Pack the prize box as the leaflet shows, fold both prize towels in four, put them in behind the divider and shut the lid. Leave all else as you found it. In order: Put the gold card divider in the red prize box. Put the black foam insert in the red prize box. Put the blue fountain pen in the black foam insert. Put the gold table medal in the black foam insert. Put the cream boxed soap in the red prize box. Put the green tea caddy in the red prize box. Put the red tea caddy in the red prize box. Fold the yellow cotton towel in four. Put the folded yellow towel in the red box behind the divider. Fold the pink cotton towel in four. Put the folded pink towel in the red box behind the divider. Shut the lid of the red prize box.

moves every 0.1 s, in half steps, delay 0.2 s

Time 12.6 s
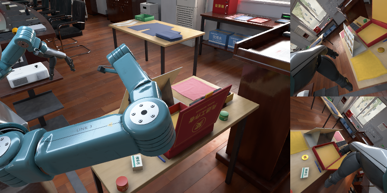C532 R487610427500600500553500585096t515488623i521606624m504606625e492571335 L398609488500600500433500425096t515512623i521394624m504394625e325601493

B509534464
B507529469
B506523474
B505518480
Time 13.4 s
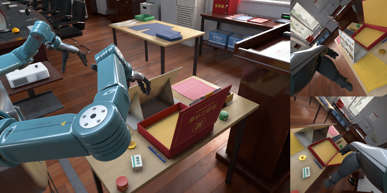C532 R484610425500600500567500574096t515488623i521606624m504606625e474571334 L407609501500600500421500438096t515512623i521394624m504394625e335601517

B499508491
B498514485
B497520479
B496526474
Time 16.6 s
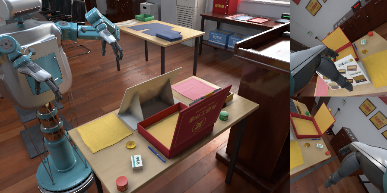C532 R395610439500600500588500453096t515488623i521606624m504606625e303571430 L449609533500600500421500561096t515512623i521394624m504394625e450601607

B495541457
B496536462
B496531467
B496526473
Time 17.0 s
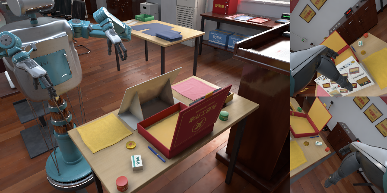C532 R388610447500600500581500441096t515488623i521606624m504606625e296571450 L456609532500600500430500572096t515512623i521394624m504394625e465601605

B496521478
B497516483
B498510489
B500505495
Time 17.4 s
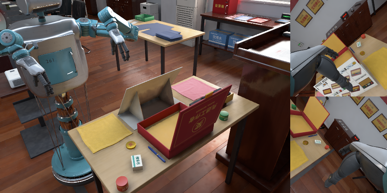C532 R385610452500600500576500435096t515488623i521606624m504606625e294571461 L459609532500600500436500577096t515512623i521394624m504394625e473601604

hold
hold
hold
hold
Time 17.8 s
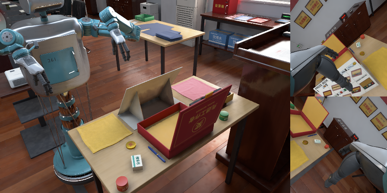C532 R385610453500600500575500434096t515488623i521606624m504606625e294571462 L460609531500600500437500578096t515512623i521394624m504394625e475601604

R497516517500490500500
R494536536500480500500
R487554553500470500500
R484564562500464500500
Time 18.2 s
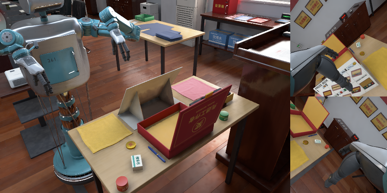C532 R385612455500600500578500438096t515488623i521606624m504606625e292573462 L460609531500600500437500578096t515512623i521394624m504394625e475601604

R483570566500462500500
R485566566500464500500
R489552555502470500500
R493536540502480500500
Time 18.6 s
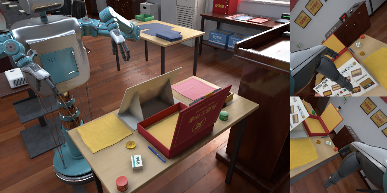C532 R381625468500600500591500459096t515488623i521606624m504606625e287580462 L460609531500600500437500578096t515512623i521394624m504394625e475601604

R495520519502490500500
hold
R500502500500498500500
hold
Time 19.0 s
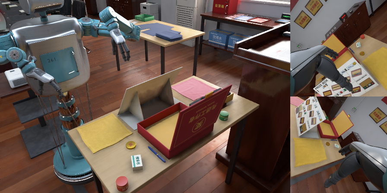C532 R380632475500600500596500471096t515488623i521606624m504606625e286582462 L460609531500600500437500578096t515512623i521394624m504394625e475601604

hold
B501503498
B503512490
B507525480
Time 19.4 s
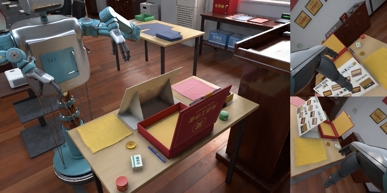C532 R380632475500600500596500472096t515488623i521606624m504606625e286582462 L460609531500600500437500578096t515512623i521394624m504394625e475601604

B510537470
B513547462
B515554456
B517558453
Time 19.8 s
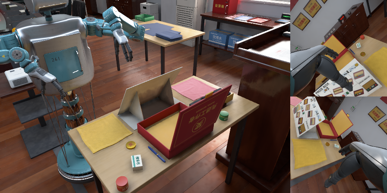C532 R384632478500600500594500465096t515488623i521606624m504606625e290582474 L468609528500600500443500582096t515512623i521394624m504394625e491601598

B517559453
R502500500 B516556455
B514550459
B512541466
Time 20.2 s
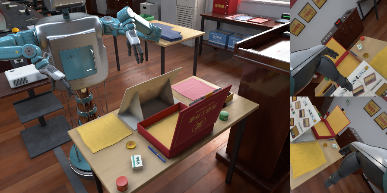C532 R394632483500600500588500452096t515488623i521606624m504606625e300582492 L484609521500600500455500589096t515512623i521394624m504394625e516601587

B509530475
B505518485
B501508493
B499509493
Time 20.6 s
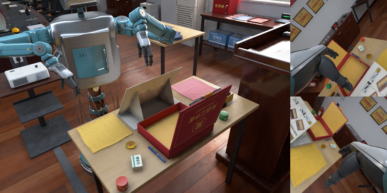C532 R401632485500600500583500444096t515488623i521606624m504606625e307582502 L494609514500600500464500593096t515512623i521394624m504394625e530601579

B498520484
B498535473
B499547464
B499556457
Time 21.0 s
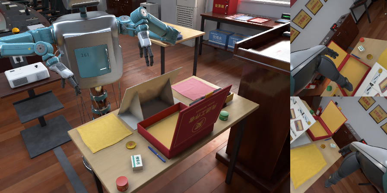C532 R401632488501600500581500441096t515488623i521606624m504606625e310582510 L495609513500600500468500595096t515512623i521394624m504394625e537601576

B498560453
B498561452
B498559454
B498554458
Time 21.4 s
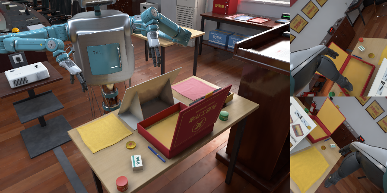C532 R410632497500600500572500431096t515488623i521606624m504606625e323582532 L507609510500600500480500598096t515512623i521394624m504394625e556601567

B499545464
B499534473
B499522483
B499509493
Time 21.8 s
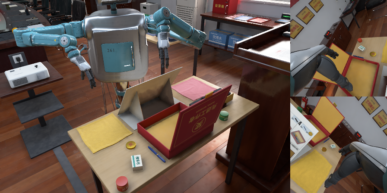C532 R420632505500600500563500423096t515488623i521606624m504606625e335582549 L517609506500600500492500600096t515512623i521394624m504394625e571601557

hold
hold
hold
hold
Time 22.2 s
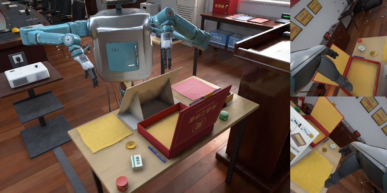C532 R421632506500600500562500421096t515488623i521606624m504606625e337582550 L518609506500600500495500600096t515512623i521394624m504394625e573601556

hold
hold
hold
R500504500e502514498 L500504500
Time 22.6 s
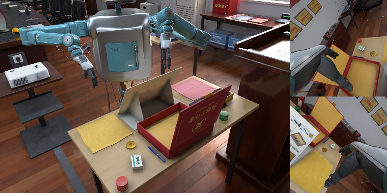C532 R421632506500600500562500421096t515488623i521606624m504606625e336582551 L518609506500600500494500600096t515512623i521394624m504394625e573601556

R502514500e499536496 L502516500e497520494
R500530498e499562494 L500530498e494540491
R500544498e499578492 L499544496e494552491
R500554498e499582492 L500554498e497558492
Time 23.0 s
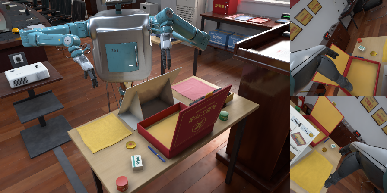C532 R421634506500600500562500421096t515488623i521606624m504606625e336589550 L519611506500600500494500600096t515512623i521394624m504394625e572605555

R500554500e499578492 L500552500e498556490
R500548500e501572492 L500548500502500500500e498554488
R500544500e501564492 L500544500e498548488
R500542500502500500500e501560492 L498542500e500548488
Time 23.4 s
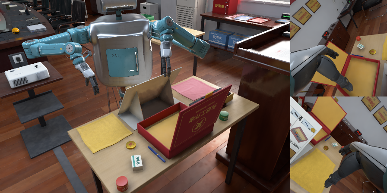C532 R421645506500600500562500421096t515488623i521606624m504606625e336606548 L518622505500600500494500600096t515512623i521394624m504394625e572617553

R500542500e501562492 L500542500e500548488
R500542500e501562492 L500542500e500548488
R500542500e501562492 L500540500e502544489
R500538500e503562491 L500538500e505538491
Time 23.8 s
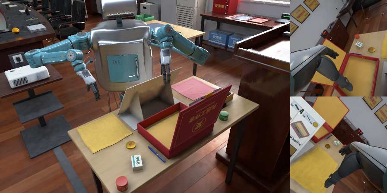C532 R421654506500600501562500421096t515488623i521606624m504606625e336619546 L518631505500600501494499600096t515512623i521394624m504394625e572627551

R500532502498500500500e502560489 L500534502e507532491
R500522502e504556487 L500522502498500500500e504526487
Re505538491 L500508502
hold
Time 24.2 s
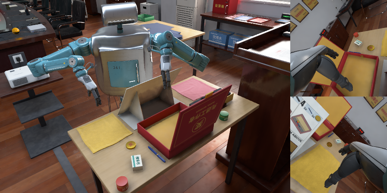C532 R421662506500600500562500421096t515488623i521606624m504606625e337631544 L518639505500600501494499600096t515512623i521394624m504394625e573634549

hold
hold
hold
hold
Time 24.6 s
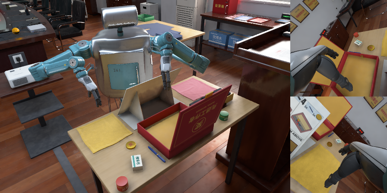C532 R421662506500600500562500421096t515488623i521606624m504606625e337633544 L518639506500600500495500600096t515512623i521394624m504394625e573635548

Le509484507
Le523462518
L500500500e526446524
Le527446526
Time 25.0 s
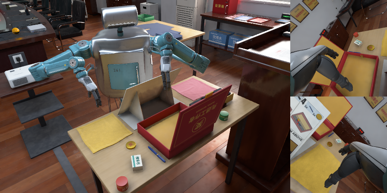C532 R421662506500600500562500421096t515488623i521606624m504606625e337633544 L518639506500600500495500600096t515512623i521394624m504394625e575631550

Le525450526
Le521452525
Le514448524
Le512454522
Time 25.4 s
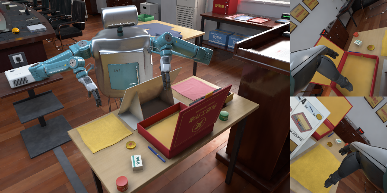C532 R421662506500600500562500421096t515488623i521606624m504606625e337633544 L518639505500600500494500600096t515512623i521394624m504394625e580620555

Le510458521
Le508456521
Le505466515
hold
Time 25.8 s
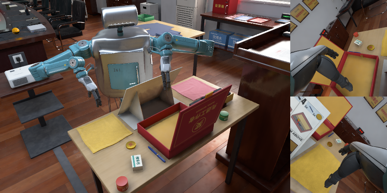C532 R421662506500600500562500421096t515488623i521606624m504606625e337633544 L518639505500600500494500600096t515512623i521394624m504394625e582610559

hold
hold
hold
R500500478
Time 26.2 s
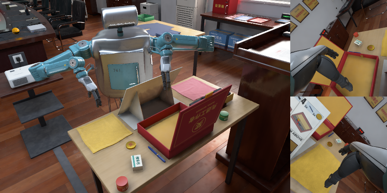C532 R421662506500600500562500421096t515488623i521606624m504606625e337633544 L518639505500600500495500600096t515512623i521394624m504394625e582609560

R502500451
R505500424
R506500408
R505502402
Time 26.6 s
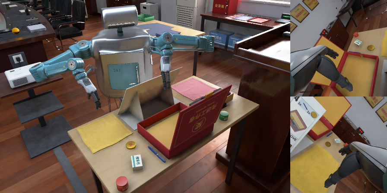C532 R421662497500600500562500421096t515488623i521606624m504606625e340634541 L518639506500600500495500600096t515512623i521394624m504394625e582609560

R504504408
R503502426
R501500447
R501500471
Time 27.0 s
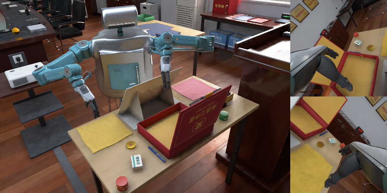C532 R422663479500600501562500421096t515488623i521606624m504606625e348635534 L518639505500600500495500600096t515512623i521394624m504394625e582609560

hold
hold
hold
B499501505
B496506518
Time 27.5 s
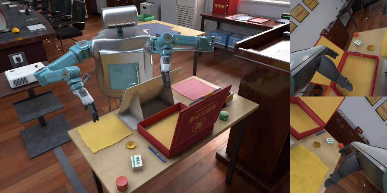C532 R422663475500600500562500421096t515488623i521606624m504606625e349635532 L518639506500600500495500600096t515512623i521394624m504394625e582609560

B491512536
R505498503500500502500 B486518550
B484521559
B484521559
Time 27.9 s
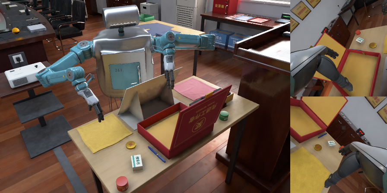C532 R436663475500600500567500426096t515488623i521606624m504606625e362635526 L529639513500600500487500599096t515512623i521394624m504394625e591609577

B486518553
B489513540
B494507522
hold
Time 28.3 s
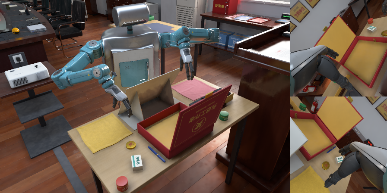C532 R468663482499600500579501439096t515488623i521606624m504606625e384635519 L554639535500600500470500596096t515512623i521394624m504394625e602609606

hold
hold
hold
hold
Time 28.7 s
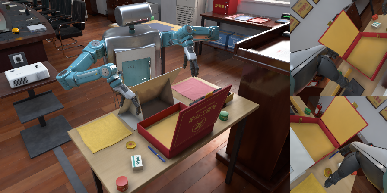C532 R471663483500600500580500440096t515488623i521606624m504606625e386635519 L556639538500600500468500595096t515512623i521394624m504394625e603609608

L500500500
hold
hold
hold
